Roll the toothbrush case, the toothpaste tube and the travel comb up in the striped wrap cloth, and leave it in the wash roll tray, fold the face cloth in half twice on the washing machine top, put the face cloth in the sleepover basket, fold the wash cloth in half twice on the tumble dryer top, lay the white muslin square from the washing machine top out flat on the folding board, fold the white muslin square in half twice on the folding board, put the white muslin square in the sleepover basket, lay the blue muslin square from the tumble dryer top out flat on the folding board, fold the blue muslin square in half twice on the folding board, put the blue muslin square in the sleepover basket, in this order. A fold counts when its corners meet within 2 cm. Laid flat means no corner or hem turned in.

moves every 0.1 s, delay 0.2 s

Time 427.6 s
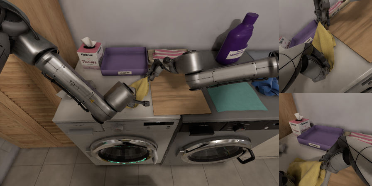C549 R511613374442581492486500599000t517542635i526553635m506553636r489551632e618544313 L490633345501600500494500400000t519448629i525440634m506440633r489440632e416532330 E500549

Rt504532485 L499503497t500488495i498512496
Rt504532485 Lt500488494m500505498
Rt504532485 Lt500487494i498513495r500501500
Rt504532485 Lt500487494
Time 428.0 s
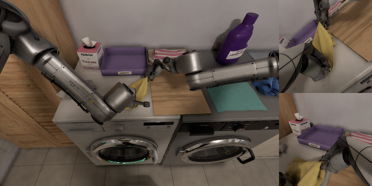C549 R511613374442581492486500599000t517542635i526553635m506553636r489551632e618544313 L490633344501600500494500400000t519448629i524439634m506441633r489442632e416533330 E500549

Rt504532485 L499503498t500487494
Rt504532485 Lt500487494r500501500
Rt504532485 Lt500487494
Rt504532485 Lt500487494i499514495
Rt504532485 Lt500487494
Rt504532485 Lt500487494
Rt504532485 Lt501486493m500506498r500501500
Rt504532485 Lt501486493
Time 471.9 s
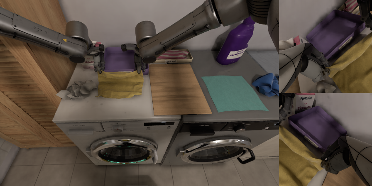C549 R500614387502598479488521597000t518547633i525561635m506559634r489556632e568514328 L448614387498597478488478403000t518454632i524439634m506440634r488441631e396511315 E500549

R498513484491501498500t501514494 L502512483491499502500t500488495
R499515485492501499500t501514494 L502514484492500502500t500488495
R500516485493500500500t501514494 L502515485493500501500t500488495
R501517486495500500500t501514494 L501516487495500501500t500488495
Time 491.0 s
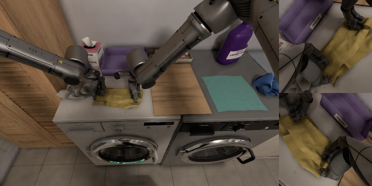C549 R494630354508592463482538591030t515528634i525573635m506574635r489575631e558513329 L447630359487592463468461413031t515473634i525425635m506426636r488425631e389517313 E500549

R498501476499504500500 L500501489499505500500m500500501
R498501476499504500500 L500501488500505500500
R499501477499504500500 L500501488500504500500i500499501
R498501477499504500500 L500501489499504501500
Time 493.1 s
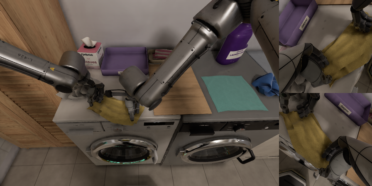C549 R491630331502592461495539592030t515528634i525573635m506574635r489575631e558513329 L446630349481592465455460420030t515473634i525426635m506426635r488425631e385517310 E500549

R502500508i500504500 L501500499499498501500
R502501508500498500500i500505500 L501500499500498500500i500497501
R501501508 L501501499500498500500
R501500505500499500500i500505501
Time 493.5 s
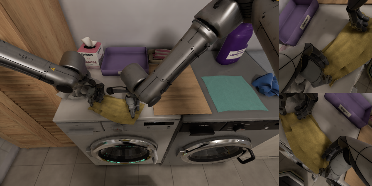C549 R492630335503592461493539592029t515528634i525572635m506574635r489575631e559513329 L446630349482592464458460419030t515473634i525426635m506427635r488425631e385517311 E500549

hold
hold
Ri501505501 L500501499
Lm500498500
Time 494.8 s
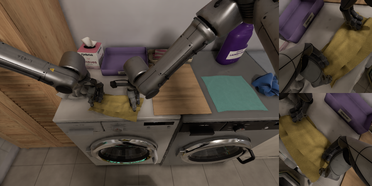C549 R493630344506592462485539591029t515528634i525572636m506574635r489575631e560514329 L446630349486592463465461415030t515473634i525427635m506426635r488425631e384518310 E500549

R503501509500497499500i501508501 L501501499500497500500
R503501510500497499500 L501501499500496501500
R504501510500496500500 L501501499500496501500
R504500510500496500500 L501500499500496500500i500495500
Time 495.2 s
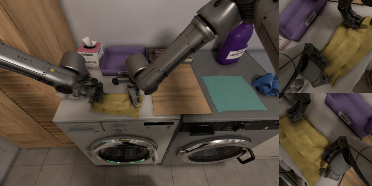C549 R494630348509592462481539590030t515528634i525573635m506574635r489575631e560514329 L446630349487592463470461413031t515473634i525426636m506426635r488425631e384519310 E500549

R504501509500497500500 L501501499500497500500
R503501509500497500500 L500501499500497500500m500500501
R503501509500496500500 L500500499500496501500
R503501506i500506501 Li500497501
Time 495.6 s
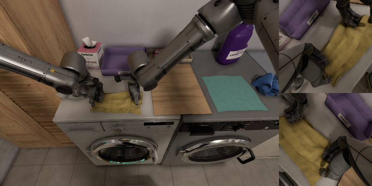C549 R495630352511592463476539589030t515528634i525574635m506574635r489575631e561514329 L447630349489592462474461412031t515473634i525425635m506426635r488425631e383519310 E500549

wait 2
Li500498501
Rt500498500i500507501m500502500r500501500 L501501498500500500500i500497501
R502501497504502501500i500508501r500502500 L501502497504499499500m500499500
R503502495510504502500 L501502495509497498500t500501500m501498500r500499500
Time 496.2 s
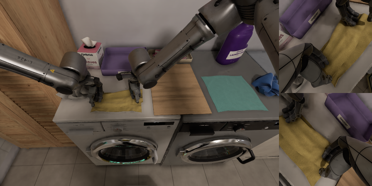C549 R495630355512592463473539588030t515528634i525574635m506574635r489575631e561514329 L447630349490592462477461411031t515473634i525425635m506426636r488425631e383519310 E500549

R503503492513505502500t499496500i500511500m500503500r500504500 L500503493512496498500i500496501
R503504492513505503500t500499500i500508500m500501500r500501500 L501503493513496497500m500498500
R502504492513505503500t499496500i500511500m500504500r500504500 L501504494513496497500t500502500i500495500m500497499r500499500
R502504493513505503500t500498500i501507501m500502500r500502500e508518504 L501504494513495497500t500501500i501496500m500498499
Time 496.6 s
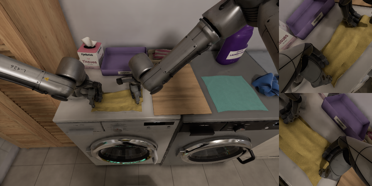C549 R496630354508596474477527593036t514525634i525578636m506576635r489577631e565516330 L447630349493596472479472406032t515473634i524425636m507425636r488424631e378524307 E500549

R502504493513505503500t499495500i501510500m500505500r500505500e505518504 L501504494513495497500t500502500i501494500m500497500r500498500
R502504493512505503500t499495500m500504500r500504500e503519504 L501504494513496497500m500499500
R502503494508503503500e500514502 L501503496509497498500
R501501497504501501500t500498500e499507501
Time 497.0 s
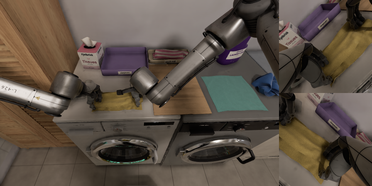C549 R496631352503600493483508598045t514522634i525586636m506581635r489581631e569523331 L447632347499600491485491402036t514475634i525423635m507422635r488423631e371534302 E500549

Ri500498500m500501500 Lm499501501
R501500499t500504500i499499500m500499500r500498500 Li500497500m499499501
Rt501508499i499496500 Lt500495499i500502500m499500500r500504500
Rt501512499i499494500m500497500 Lt501492499i500505500m500501500
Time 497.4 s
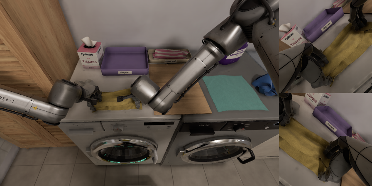C549 R496632351501600501485499599053t513518634i525591635m506584635r489584631e569526332 L447632347501600499488499401038t514476634i525421635m507422635r488422631e369538301 E500549

Rt500509499m500497500r500498500 Lt501491499
R501500499t500503500i500497500m500497500r500497500 Lt500495499r500502500
R501501499m500497500r500496500 L500501498t500499500i500502499m500502500r500502500
R501502499t499498500i500499500 L500502498501500500500r500502500
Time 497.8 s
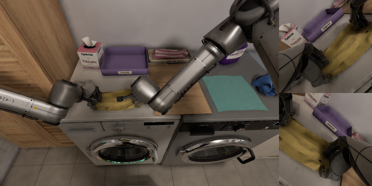C549 R496632351501600501485500599039t515528633i524585635m506581635r489582631e569526332 L447632347501600499488499401029t515469633i525424635m506423635r488426631e369538301 E500549

R501502498r500497500 Lt499503501r500502500
L501502499i500500501
R501503499500500500500t499498501 L501502499
hold
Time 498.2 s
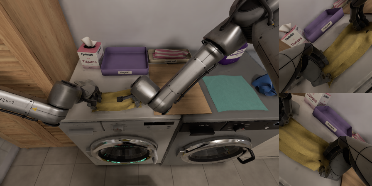C549 R496632351501600501485499599038t515527633i525584635m506578635r489578631e569526332 L447632347501600501487501401027t516468633i525425634m506425634r488428631e368539300 E500549

Ri500501500 Lr500501500
hold
Ri501500500 Lt500501500
hold
R501503500 L501503500499500501500t500502500
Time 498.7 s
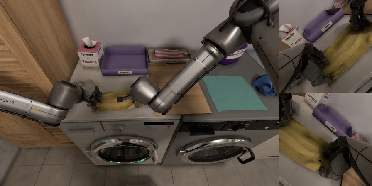C548 R496632351501600501485499599038t515527634i525584635m506578635r489576631e569527332 L447632347501600501488501401028t515470634i525426635m506425635r488430631e368539301 E500549

R499503502500500501500t499496500i500499500m500501500r500502500 L502503504t499504501i500498500m500498501r500496500
R498503505t499494500i500498500m500503500r500505500 L503503506499501502500t499504500i500497500r500494500
R499502505t499491500i500501500m500507500r500509500 L503503506t499508500i500492500m500494501r500490500
R499502504t499495501i500500501m500505501r500505500 L503503505t500503500i500496501m500497501r500496500
R499503503t499493500i500504501m500507501r500505500 L502502504t499506500i500492501m500492501r500495500
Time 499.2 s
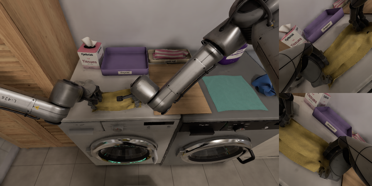C548 R495632353500600501485499599041t514523634i525583635m506579635r489579631e569527332 L448632349500600500487500401031t515473634i525426635m506426635r488426631e370539302 E500549

R500503502t499496500i500503501m500504501r500502500 L502502504r500498500
R500502502t499493499i500508500m500508500r500505500 L502502504t499509500i501488501m500489501r500495500
R500502503t499496500i500505500m500504501r500501500 L502503504t499505500i501492501m501493501r500499500
R500503503t499494500i500508500m500507500r500503500 L502503503t499507500i501489501m501492501r500496500
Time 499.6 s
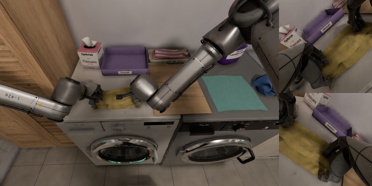C548 R495632354500600502485498599052t513516634i525583636m506585635r489586631e569527332 L449632351499600500487500401039t514478634i524423635m506421635r488419631e371539303 E500549

R500502502 L501503503t500502500m500494501
R500502502t499494500i500508500m501509501r500506500 L501503504t499504500i501488500m500491501r500494500
R499502503t499495500r500503500 L501503504t500502501r500497500
R499502503t499492500i500508500m501509501r500505500 L501503504t499505500i500490499m500491500r500495500
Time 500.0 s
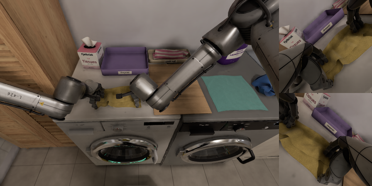C548 R495632355500600502485498599063t512511634i525591636m506590635r489589631e569527332 L449632352500600501487501401054t513484634i525414636m507414635r488415631e371539304 E500549

R499503503t499494500 L502503503t500503500m500493501
R500502503t499491499i500507499m500512500r500506500 L502503503t499505500i500493500m499491501r500494500
R500502503i500502499m500511500 L502502503t499504500i500496500
R500502503t498490499i500502500m500514500r500506500 L501502504t499506500i500499500m500489501r500494500
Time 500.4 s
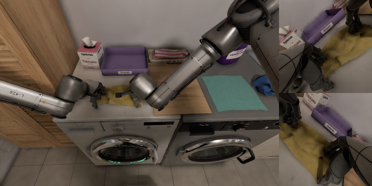C548 R494632357500600502485498599074t511506634i525599636m507594635r489595632e569527332 L450632354500600501487501401068t512489634i525403635m507407635r488410631e372539305 E500549

R500502502t498489499i500502501m500514500r500506500 L501503503t499508499i500499500m500487500r500492500
Rt499494500 Lt499509500i500496501m500484500r500490500
Rt500502501i500501500 Lt498510500i500493501m500484499r500490500
Rt501505501m499501500 Li499494500m500488499
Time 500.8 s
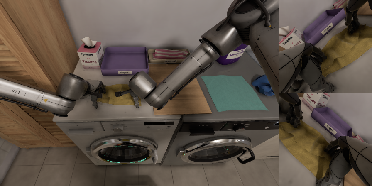C548 R494632358500600502485498599094t510495633i525603635m507608635r488602632e569528332 L450632356499600501487501401080t511496634i525400635m506398635r488402631e373539305 E500549

Ri500499500m499499501
Rm499497501 Li500499500m500499501
Rt500502500m500496501 Lm500502501
Ri500499500m500494501 Lm500504501
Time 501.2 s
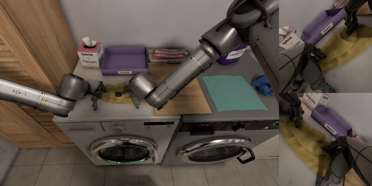C549 R494632358500600502485498599095t510497634i525604635m507612635r488604632e569528332 L450632356500600501487501401102t509505634i525391635m507383634r488393631e373539305 E500549

Rm500499501 Lm500501501
R501497499t500502500i500499500m500496500 L500497500t500498500i500503500m500507501r500501500
R502490498499501500500i500499500m500494500r500499500 L500490501499499500500i500504500m500509501r500502500
R502487498t501504500i500496500m500495500r500497500 L500488503t501496500i500505500m500511500r500505500
R502491497499502500500m500494500r500496500 L500491504500500500500t501496500i500505500m500505500r500505500
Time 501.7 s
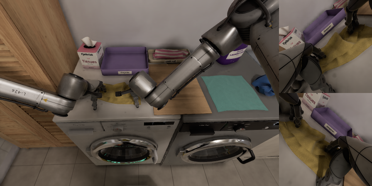C549 R494631358500600502485498599090t510499634i525603635m507608635r488604632e569527332 L450631356500600500487500401098t510504634i525393636m507387635r488393631e373538305 E500549

R503495497t501505500i500495500m500495500r500496500 L500495505t501496500i500505500m500505500r500505500
R503497497500502500500i500496500m500495500r500496500 L499497506t501496500i500505500m500506500r500505500
R503498498500502500500t501505500i500495500m500495500r500496500 L499498506t501496500i500505500m500509500r500505500
R502498498500502500500i500496500m500495500r500495500 L500498506501500500500t501496500i500505500m500505500r500505500
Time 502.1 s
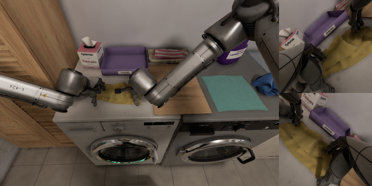C549 R495628357500600501488499599079t511504634i525598635m507601635r488599632e570524331 L450628358500600500487500401085t510499634i525400635m507396635r488399631e373536304 E500549

R502497497500502501500t501505500i500495500m500495500r500495500 L500497506t501494500i500505500m500506500r500505500
R503497497500502501500t501504500i500496500m500495500r500495500 L499497505501499499500t501492500i500505500m500505500r500505500
R503497497500502500500t501505500i500495500m500495500r500495500 L499498505t502490500i500507500m500508500r500505500
R502497497501502500500t501504500i500496500m500495500r500495500 L499498506t501491500i500505500m500505500r500505500e503497503
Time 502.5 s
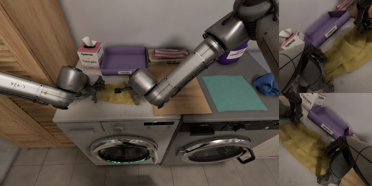C549 R495627356499600501491499600068t512509634i525592635m506595635r489593632e570524331 L449628361500600501487501401072t511493634i525406635m506405635r488406631e373536305 E500549

R502498497501502500500t501505500i500495500m500495500r500495500 L499498505t501491500i500506500m500506500r500507500
R503498498t501504500i500496500m500495500r500496500 L500499503501500500500t500497500i500505500m500505500
R502498498500501500500t501504500i500495500m500495500r500495500 L500500501t501496500i500507500m500508500r500507500
R502497499500501500500t501504500i500495500m500495500r500496500e497496499 L500500500501500500500m500509500r500505500
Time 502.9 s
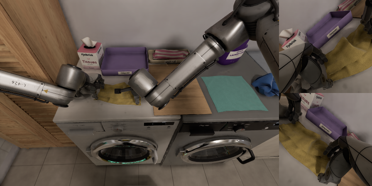C549 R496627355500600502494498600057t513515634i525586635m506588635r489587632e570524331 L448628363501600501488501401053t513482634i525414635m506412635r488413631e373535305 E500549

R502498498500501500500i500495500m500495500r500495500 L500500500501500500500t501494500i500507500m500510500r500507500
R502498498500502500500t501503500i500496500m500495500r500496500 L499500500501500500500t501492500m500505500
Rt500503500m500496500 L500499500501500500500t501497500i500505500m500505500r500505500
Rt500503500 Lt501497500i500505500m500504500r500505500
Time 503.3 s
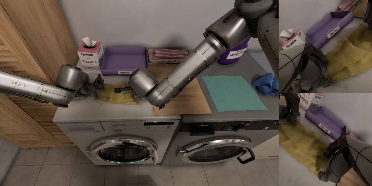C549 R497626355500600501495499600046t513519634i524580635m506582635r489581632e570522331 L448628364501600503488503401039t514477634i525421636m506423635r488421631e373536305 E500549

R501499499t500502500i500498500 Lt500499500i500502500m501500500
Rt500508499i500495499m500498499 Lt500494499i500503499m500501499r500503500
Rt500501500i501500500m500500501 Lt500499500i500502500m500501500
Rt500503500i500499500m500499500 L502501498i500501500m499500500
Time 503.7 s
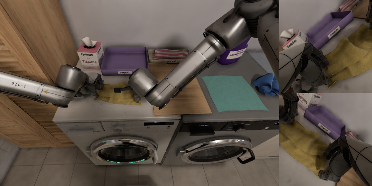C549 R497626355500600501496499600040t514522634i524578635m506579635r489580632e569522331 L448628364501600503488503401031t515473634i525426635m507426635r488426631e373536304 E500549

Rt499497501i500503501m500501501 L506503497501499500500t500494499i500503500m500502500
L509504497502499501500t500499500i501500500m500501500
L509505498502499501500t500497500i500502500
L507503498t500502501i500499500
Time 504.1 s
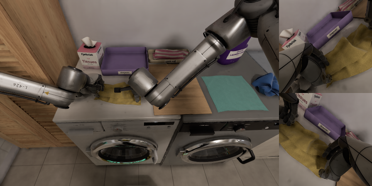C549 R497626355500600501496499600038t514524634i525578636m506578636r489580632e570522331 L449629364501600504489504401024t515469634i525429635m506428635r488427631e373537305 E500549

Li500499500
Lt500502500
hold
L501500499
hold
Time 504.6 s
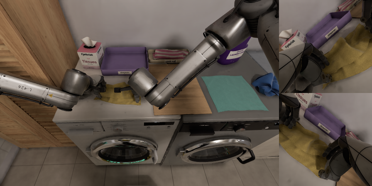C549 R497626355500600501496499600040t514523634i525579636m506579636r489580632e569522331 L451630364500600505489505401026t515471634i525428635m506428635r488427631e375539307 E500549

L502502499
L501503499
L501504499
L501503499
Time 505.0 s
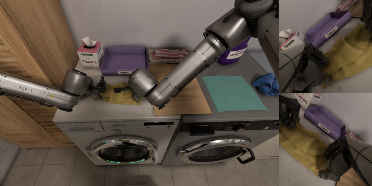C549 R497626355500600501496499600040t514523634i525579636m506579636r489580632e569522331 L451631363500600505489505401027t515471634i525428635m506428635r488427631e375540307 E500549

L501503499
hold
L501502499t500500501
hold
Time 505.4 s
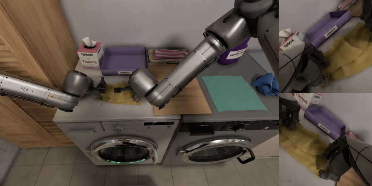C549 R497626355500600501496499600040t514523634i525579636m506579636r489580632e569522331 L451632364500600505489505401026t515471634i525428635m506428635r488427631e375541308 E500549

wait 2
Lt500501500
L502502500t499505500i500496500m500496500r500496500
L503502501t500502500i500499500m500499500r500499500
L503501502t499505500i500497500m500497500r500497500
L503501502r500499500
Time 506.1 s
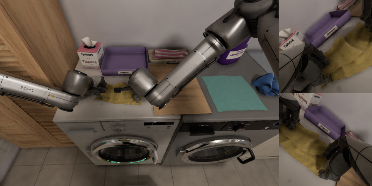C549 R497626355500600501496499600040t514523634i525579636m506579636r489580632e569522331 L451632364500600505489505401030t515472634i525426635m506426635r488425631e375540308 E500549

L502501503t499506500i500496500m500496500r500496500
L502501503t499505500
L502501503t499506500i500497500m500496500r500496500
L502501503t499508500i500495500m500494500r500494500
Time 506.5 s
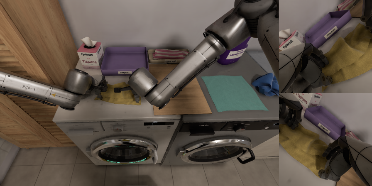C549 R497626355500600501496499600040t514523634i525579636m506579636r489580632e569522331 L452632365500600505489505401038t514477634i525423635m507423635r488423631e376540308 E500549

L501502502t498510500i500492500m500492500r500492500
Lt499509500
Lt499508500
hold
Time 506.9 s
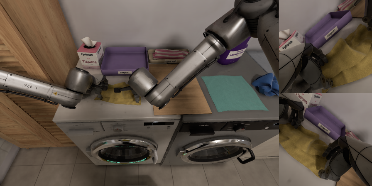C549 R497626355500600501496499600040t514523634i525579636m506579636r489580632e569522331 L452632367501600505489505401052t513484634i525416635m507416635r488415631e376541309 E500549

hold
hold
L500502498499499500500t499503500
L499502498498497500500t499504500i500499500m500499500r500499500
L500503499t499507500i500496500m500496500r500496500
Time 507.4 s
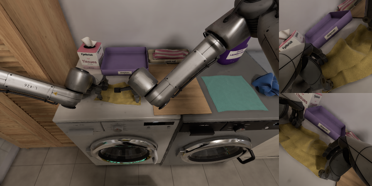C549 R497626355500600501496499600040t514523634i525579636m506579636r489580632e569522331 L452632367501600505490505401057t512487634i525414635m507414635r488413631e376541309 E500549

L501503501499499500500t499504500i500498500m500499500r500499500
L501503502t499507500i500496500m500496500r500496500
L501502503t499505500i500499500m500498500r500499500
L501503504t499507500i500495500m500493500r500496500
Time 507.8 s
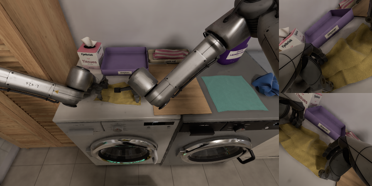C549 R497626355500600501496499600040t514523634i525579636m506579636r489580632e569522331 L452632367501600502492502400062t512490634i525412635m507412635r488411631e377540310 E500549

L501503504t499504500i500497500m500495501r500499500
L501503503t499504500i500493500m500492501r500496500
L501503503t500502500m500493501r500498500
L501503504501500500500t499504500i500491500m500489501r500495500
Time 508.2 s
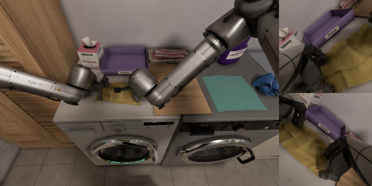C549 R497626355500600501496499600040t514523634i525579636m506579636r489580632e569522331 L453632369501600502492502400072t511496634i525408635m507409635r488408631e378540311 E500549

L502503504t499506499i499489499m500485500r500493500
L501503503t499509499i499487499m500482499r500490500
Lt499509499i500488499m499483499r500491500
Li500497500m499488499
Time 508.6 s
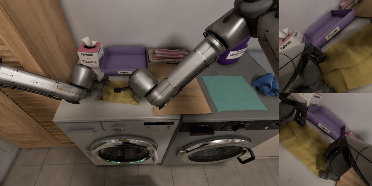C549 R497626355500600501496499600040t514523634i525579636m506579636r489580632e569522331 L453632371501600503492503400089t510502633i524396635m507398635r488401632e379541311 E500549

Li501504501m500495500
Lt500497501i500504501r501501500
Lt501488502i500504501m500505501
Lt501482503i500507502m500508502r500501500
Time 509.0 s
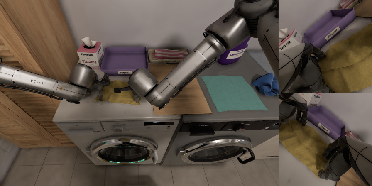C549 R497626355500600501496499600040t514523634i525579636m506579636r489580632e569522331 L453632372501600502492502400104t509508633i525392635m506384634r488394632e379541311 E500549

Lt501478502i500509502m500509501
Lt500482501
Lt500488500r500501500
Lt500492500i500501499m500502500r500503500
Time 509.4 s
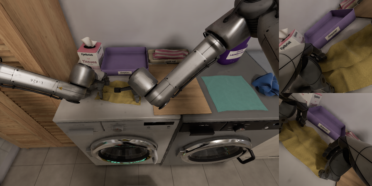C549 R497626355500600501496498600040t514523634i525579636m506579636r489580632e569522331 L453632372501600502492502400085t511496635i525399637m506392636r489395632e379540312 E500549

Lt499496500i500500499r500504500
Lt499497500r500504500
Lt500499500i500499500r500503500
L500500496506501500500t499500500i500498500m500501500r500501500
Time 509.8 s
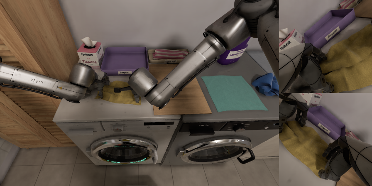C549 R497626355500600501496499600040t514523634i525579636m506579636r489580632e569522331 L453632372501600502492502400081t511494635i525401636m506394635r489398631e379540312 E500549

L500495492512502500500t499504499i500496499
L499494490514502499500i500500499m500503500
L498496491512501499500t500503499m500505500
L499498491508500499500t500497500i500504500r500504500
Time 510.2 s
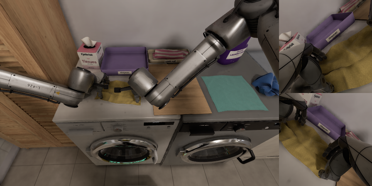C549 R497626355500600501496499600040t514523634i525579636m506579636r489580632e569522330 L453630370501599512490512401084t511496634i525398636m506395635r489400631e377542309 E500549

L500498492506500499500t501496500i500505500m500505500r500505500
L500499493505500500500t501494500m500507500
L499500493504500500500t501495500i500505500m500505500r500505500e498506498
L499501493504500500500t501495500i500506500m500506500r500505500e499504499
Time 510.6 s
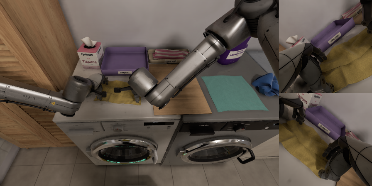C549 R497626355500600501496499600040t514523634i525579636m506579636r489580632e569522331 L453629367502597523490523403076t511494634i525403636m506401635r489404631e373547306 E500549

L499501493504500500500t501495501m500505500r500505500
L499501493t501495501i500506500m500508500r500505500
Rt500501500i500498500m500498500r500499500 L499502494t501496500i500505500m500509500r500505500
R501501498t500503499i500497499m500498499r500497500 L499503495499500500500t501495500i500507500m500511500r500507500
